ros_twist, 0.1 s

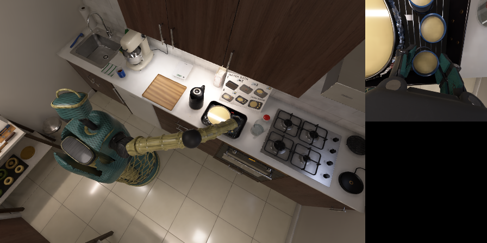R 720 -808 82, 17 -5 -98, -25 -97 0, 56. Base. Camera 48 -779 1544, 31 24 -92, 55 -83 -3

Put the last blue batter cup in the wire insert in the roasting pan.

twist: {linear: {x: 0.002, y: 0.002, z: -0.060}, angular: {x: 0.00, y: 0.00, z: 0.00}}
gripper: {position: 0.050}
cmd_vel: {linear: {x: 0.000, y: 0.000}, angular: {z: 0.00}}
